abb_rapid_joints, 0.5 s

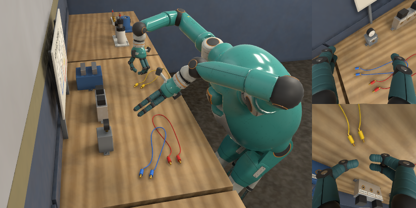R joints 109 104 -73 116 107 -84 -89, 448 -353 103, 7 7 -100, -61 79 2, 22, tips 0 -20 129, 12 19 130, -12 19 130. L joints 14 125 39 131 -92 51 -54, 499 204 240, 71 -22 -67, -50 -82 -26, 126, tips 0 75 145, 12 -74 147, -12 -74 147. Torso joints 369. Base. Camera 672 1213 859, -17 -84 -51, -98 20 0
T_ROB_R: MoveAbsJ [109.4,103.8,-73.2,116.2,106.8,-83.5,-89.2], vmax, fine, tool0;
T_ROB_R: g_MoveTo 22.3;
T_ROB_R: Set_thumb [0.0,-20.2,129.3];
T_ROB_R: Set_index [11.5,19.2,130.3];
T_ROB_R: Set_middle [-11.5,19.2,130.3];
T_ROB_L: MoveAbsJ [13.7,124.8,38.6,130.5,-91.5,50.6,-53.6], vmax, fine, tool0;
T_ROB_L: g_MoveTo 126.1;
T_ROB_L: Set_thumb [0.0,75.1,145.5];
T_ROB_L: Set_index [11.5,-74.1,146.5];
T_ROB_L: Set_middle [-11.5,-74.1,146.5];
Set_torso [369.1];
Set_base [0.0,0.0,0.0];

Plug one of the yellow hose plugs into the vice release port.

T_ROB_R: MoveAbsJ [113.7,105.7,-78.9,115.6,105.7,-84.6,-96.1], vmax, fine, tool0;
T_ROB_R: g_MoveTo 22.5;
T_ROB_R: Set_thumb [0.0,-20.3,129.4];
T_ROB_R: Set_index [11.5,19.5,130.5];
T_ROB_R: Set_middle [-11.5,19.5,130.5];
